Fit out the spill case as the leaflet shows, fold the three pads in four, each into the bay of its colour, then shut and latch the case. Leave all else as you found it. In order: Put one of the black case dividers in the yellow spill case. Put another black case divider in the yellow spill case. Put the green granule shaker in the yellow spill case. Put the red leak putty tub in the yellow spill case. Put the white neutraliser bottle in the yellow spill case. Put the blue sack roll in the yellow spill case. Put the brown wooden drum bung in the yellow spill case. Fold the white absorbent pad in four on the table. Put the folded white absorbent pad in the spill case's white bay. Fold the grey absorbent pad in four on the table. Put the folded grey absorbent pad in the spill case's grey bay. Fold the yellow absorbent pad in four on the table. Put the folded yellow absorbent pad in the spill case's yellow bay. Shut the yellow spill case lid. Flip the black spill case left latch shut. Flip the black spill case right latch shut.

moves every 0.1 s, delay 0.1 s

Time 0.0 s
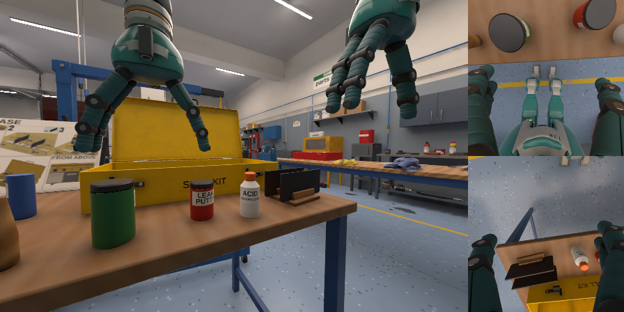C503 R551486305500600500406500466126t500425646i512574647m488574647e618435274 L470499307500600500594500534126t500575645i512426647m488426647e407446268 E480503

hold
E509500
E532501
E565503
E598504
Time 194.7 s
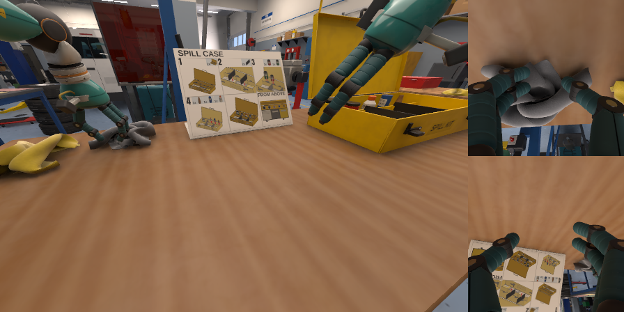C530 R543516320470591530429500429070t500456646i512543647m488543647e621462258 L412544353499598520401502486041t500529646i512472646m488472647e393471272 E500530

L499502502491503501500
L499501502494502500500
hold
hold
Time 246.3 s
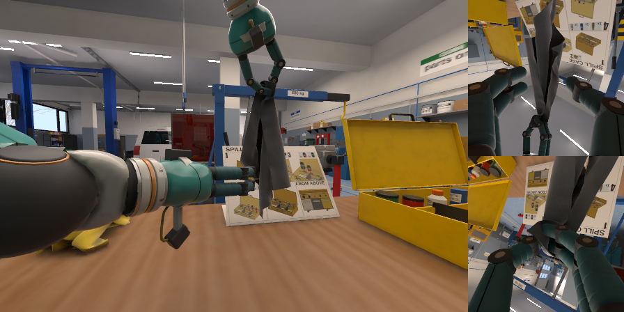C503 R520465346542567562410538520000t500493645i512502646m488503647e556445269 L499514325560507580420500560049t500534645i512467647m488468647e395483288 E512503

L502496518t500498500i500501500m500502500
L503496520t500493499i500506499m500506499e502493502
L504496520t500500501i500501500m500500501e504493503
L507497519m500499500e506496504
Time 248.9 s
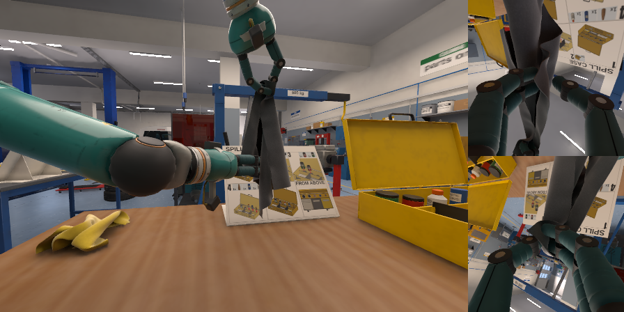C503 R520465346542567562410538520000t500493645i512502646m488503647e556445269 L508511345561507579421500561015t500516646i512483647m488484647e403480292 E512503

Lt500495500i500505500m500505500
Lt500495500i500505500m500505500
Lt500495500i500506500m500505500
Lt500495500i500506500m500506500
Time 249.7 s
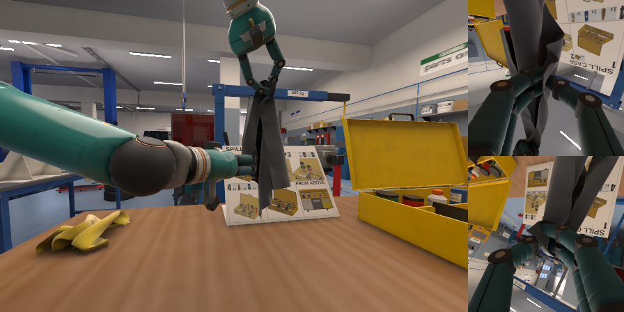C503 R520465346542567562410538520000t500493645i512502646m488503647e556445269 L508511345561507579421500561000t500507647i512494648m488494648e403480292 E512503

Lt500485492i500512494m500512494
Lt500480489i500516492m500516492
Lt500481490i500515493
hold
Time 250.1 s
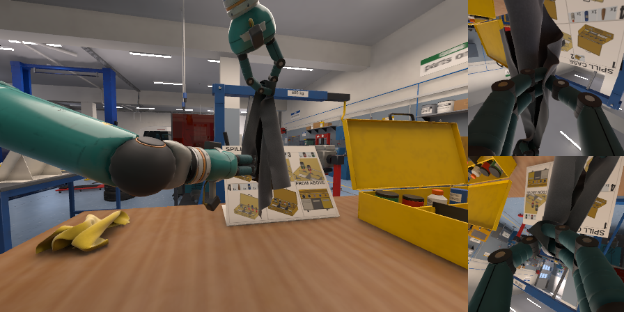C503 R520465346542567562410538520000t500493645i512502646m488503647e556445269 L508511345561507579421500561000t500506646i512495648m488495648e403480292 E512503

hold
hold
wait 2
R503500498499498499500 L498497498499500503500
R507502495498494498500 L496494497497501507500
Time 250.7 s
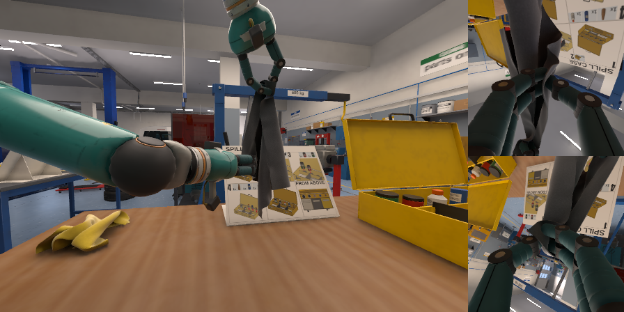C503 R520465346542567562410538520000t500493645i512502646m488503647e556445269 L508511345561507579421500561000t500506646i512495648m488495648e403480292 E512503

R511503491498491498500 L495491496495502510500
R513504490497489497500 L495490494494502513500
R513504490496489497500 L494489493494502514500
R512504491496489497500 L493488493494502514500
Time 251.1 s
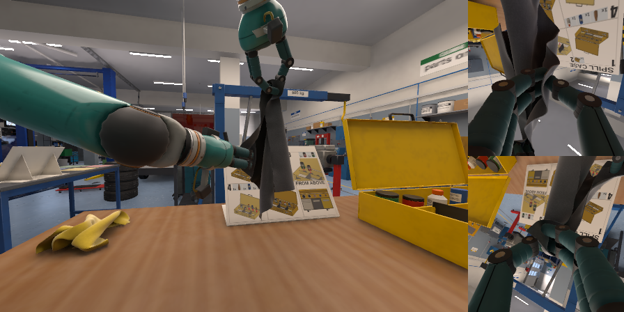C503 R523466343537567564409541509000t500493645i512502646m488503647e566446268 L506508344561518578422494562000t500506646i512495648m488495648e401469291 E512503

R512504491497488497500e527499493 L493488493494502514500
R512504490497488497500 L493488493494502514500e505460489
R512504490496488497500 L494488493494502514500
R511503491496488497500 L495487493494502514500
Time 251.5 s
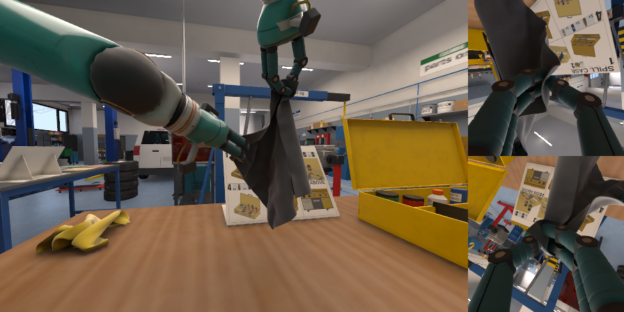C503 R529468338528569567412546489000t500493645i512502646m488503647e578446265 L503503340556539573427482566000t500506646i512495647m488495648e401452287 E512503

R511505490496489496500 L495489494493502514500
R511505490497489496500 L495489493494502514500
R510506489497488497500 L496490492498504513500
R509506488497488496500 L496491492501506513500
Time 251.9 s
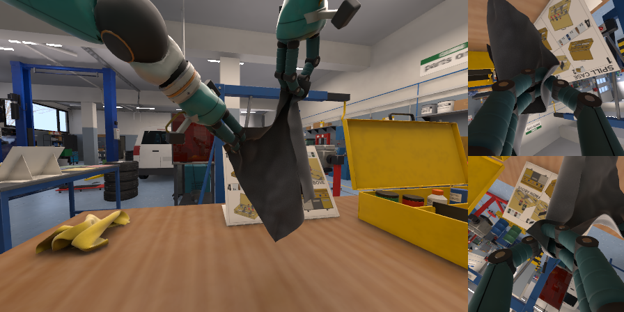C503 R533469334521571567417550473000t500493645i512502646m488503647e587447262 L500499338550554567433475570000t500506646i512496647m488495648e404437281 E512503

R509507488497489495500 L496492492502508513500
R509509488498489495500 L497492492503508512500
R508510488498489495500 L498492491503508512500
R508510488498489494500 L498492491503508513500e507481488
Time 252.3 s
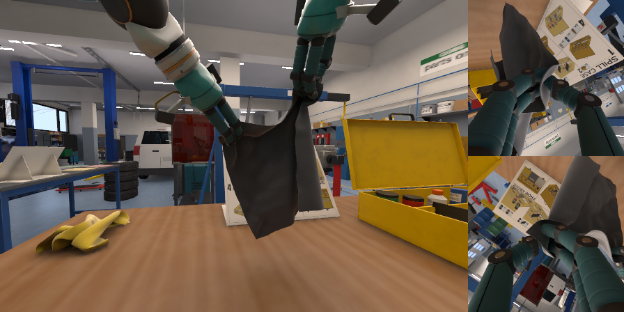C503 R538473328513573568429554455000t500493645i512501646m488503647e596449258 L498494333545563564449460576000t500506646i512496647m488495648e406429276 E512503

R507510487499489494500 L498492491503508513500e508483489
R507510486499489495500 L499492491503508512500
R506510487498488495500 L499493492502508512500
R506510487498488494500 L499493493502508513500
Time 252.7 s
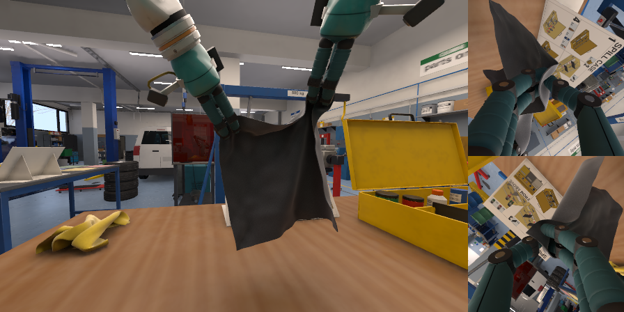C503 R540477323508573568441558445000t500494645i512501646m488503647e603452253 L497492330540568562465449579000t500506646i512496647m488495648e408423272 E512503

R507509486499489494500 L498492492503508513500
R507508486499489495500 L498492491503507512500
R506508487498490495500 L498493492503507511500
R505508489498491495500 L498494494503507510500e501500500
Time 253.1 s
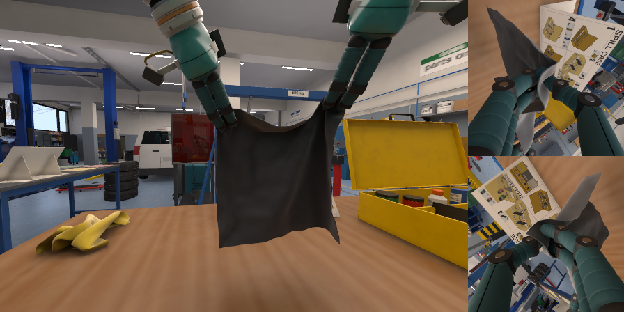C503 R543482316501574567458562433000t500494645i512501646m488503647e610454247 L497488325533573560487440579000t500506646i512496647m488495648e410419268 E512503

R503507493499493496500 L498495495502505508500e498503502
R502505495500495498500 L499497497501503506500e502499500
R502504497
R501499499500499500500
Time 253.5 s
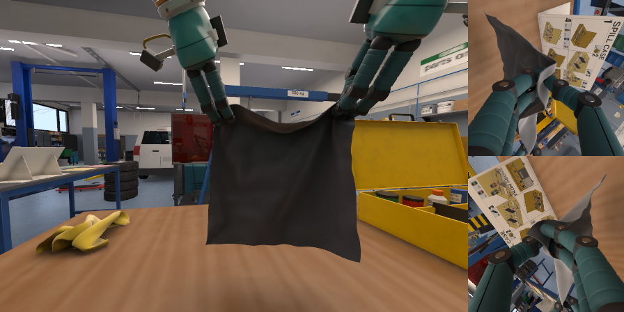C503 R545485313499575566470563428000t500494645i512501646m488503647e614455244 L496487323529575560502437578000t500506646i512496647m488495648e411418268 E512503

L500500499
hold
R499500500
E495508
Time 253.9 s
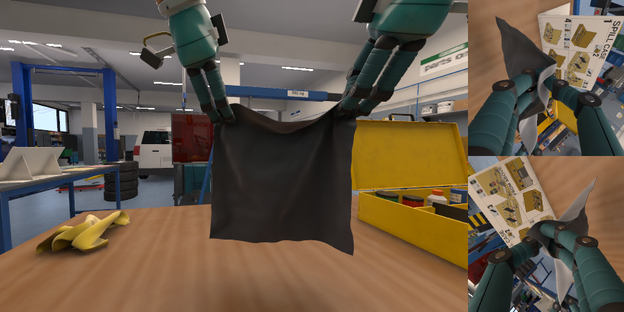C503 R545485312498575566470563428000t500494645i512501646m488503647e614455244 L496486323529575560502437578000t500506646i512496647m488495648e411418268 E512503

E481531
L500500500500501500500 E464557
E455571
E460564
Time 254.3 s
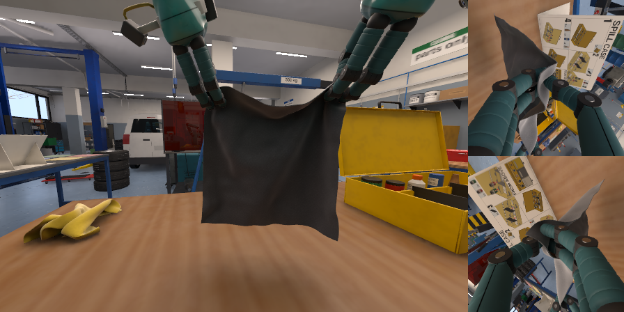C509 R539483315494575566475563426000t500494645i512501646m488503647e612453251 L489484322525575561497437578000t500506646i512496647m488495648e408416261 E508509

hold
hold
hold
hold
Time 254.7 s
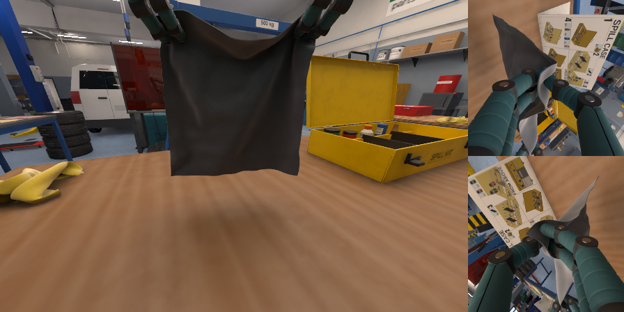C522 R527478319485575564485563423000t500494645i512501646m488503647e608448265 L477478319517575564487437577000t500506646i512496647m488495648e404411248 E500522

hold
hold
hold
hold
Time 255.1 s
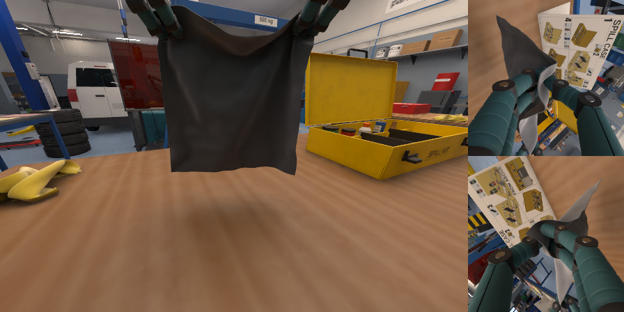C522 R527477319484575564486563423000t500494645i512501646m488503647e608447266 L476478319516575564487437577000t500506646i512496647m488495648e404410248 E500522

hold
hold
hold
hold
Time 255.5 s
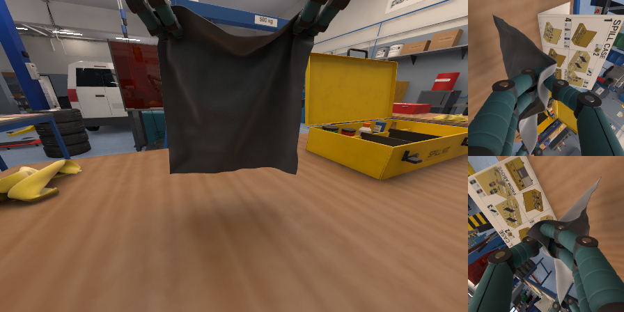C522 R527477319484575564486563423000t500494645i512501646m488503647e608447266 L476478319516575564487437577000t500506646i512496647m488495648e404410248 E500522

hold
hold
hold
hold
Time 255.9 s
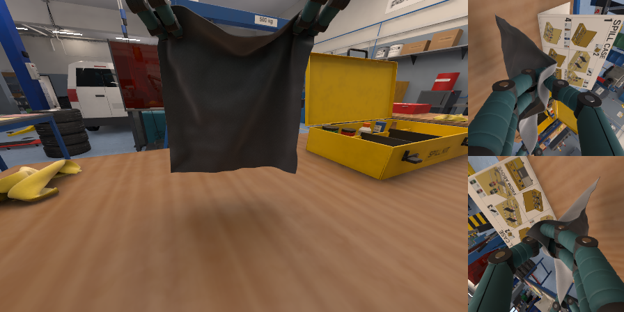C522 R527477319484575564486563423000t500494645i512501646m488503647e608447266 L476478319516575564487437577000t500506646i512496647m488495648e404410248 E500522

hold
hold
hold
hold
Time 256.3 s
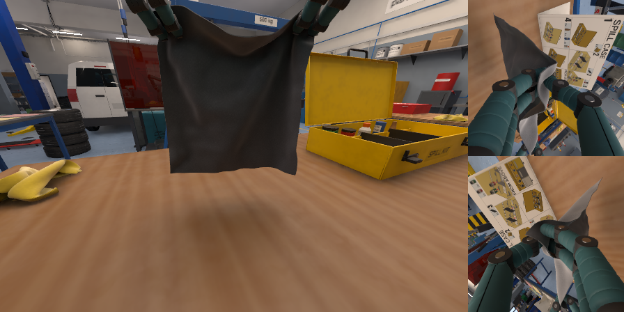C522 R527477319484575564486563423000t500494645i512501646m488503647e608447266 L476478319516575564487437577000t500506646i512496647m488495648e404410248 E500522

hold
hold
hold
R504503498 L503503498499500500500
R508507497498500500500 L507506496498500500500
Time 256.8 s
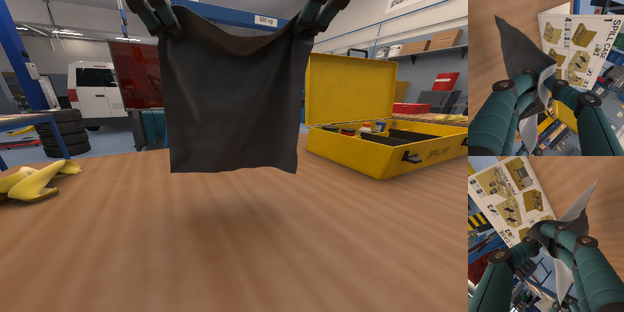C522 R527477319484575564486563423000t500494645i512501646m488503647e608447266 L476478319516575564487437577000t500506646i512496647m488495648e404410248 E500522

R512510496497499500500 L511510494497501500500
R514512494496499499500 L513513493496501500500
R515513493496499499500 L514514493495501500500
R515514494495499500500 L513514493495501500500
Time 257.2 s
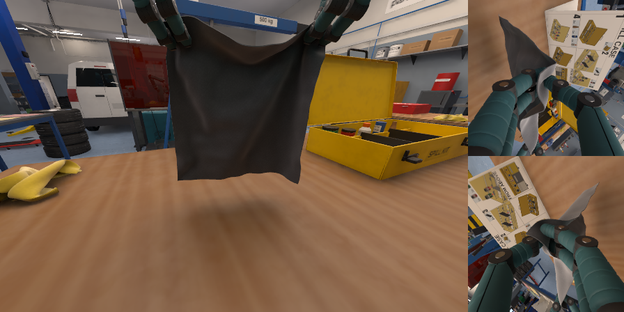C522 R531482317484578561487560421000t500494645i512501646m488503647e612449263 L480483317517578561487441579000t500506646i512496647m488495648e407410251 E500522

R516514494495499500500 L513515494495501500500
R516514495496499500500 L512517496495501500500
R514516499497499500500 L510518503497501500500e513503511
R511518504497499500500 L508518509498500500500
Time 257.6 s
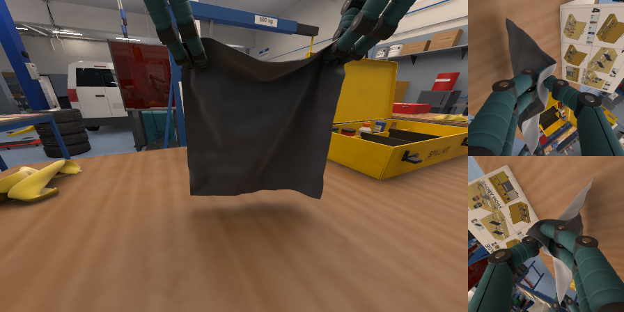C522 R538488314484582555488554417000t500494645i512501646m488503647e618452258 L486489314518582554488447584000t500506646i512496647m488495648e412411255 E500522

R507519510 L504518512499500500500
R503517515 L502516515
R501517516 L501516516
R502517516 L501515517
